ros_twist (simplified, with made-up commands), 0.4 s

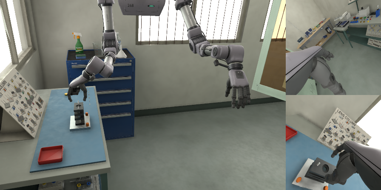R 403 -340 164, 0 -2 -100, 9 -100 2, 36, tips 15 11 124, 24 82 126, 5 43 74, -11 40 66, -27 37 59. L 592 425 269, 0 0 -100, -100 0 0, 96, tips 15 12 123, 26 -105 124, 5 -106 125, -16 -106 122, -40 -102 103. Base. Camera 1528 0 703, -91 2 -41, 0 100 3

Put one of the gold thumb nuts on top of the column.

right_twist: {linear: {x: 0.000, y: 0.000, z: 0.005}, angular: {x: 0.00, y: 0.00, z: 0.00}}
right_gripper: {position: 0.041}
right_thumb: {thumb_x: 0.000, thumb_y: -0.014, thumb_z: 0.002}
right_index: {index_x: 0.002, index_y: 0.016, index_z: 0.002}
right_middle: {middle_x: 0.000, middle_y: 0.002, middle_z: 0.032}
right_ring: {ring_x: 0.000, ring_y: 0.000, ring_z: 0.000}
right_little: {little_x: 0.000, little_y: 0.000, little_z: 0.000}
left_twist: {linear: {x: 0.000, y: 0.000, z: 0.000}, angular: {x: 0.00, y: 0.00, z: 0.00}}
left_gripper: {position: 0.096}
left_thumb: {thumb_x: 0.000, thumb_y: 0.000, thumb_z: 0.000}
left_index: {index_x: 0.000, index_y: 0.000, index_z: 0.000}
left_middle: {middle_x: 0.000, middle_y: 0.000, middle_z: 0.000}
left_ring: {ring_x: 0.000, ring_y: 0.000, ring_z: 0.000}
left_little: {little_x: 0.000, little_y: 0.000, little_z: 0.000}
cmd_vel: {linear: {x: 0.000, y: 0.000}, angular: {z: 0.000}}
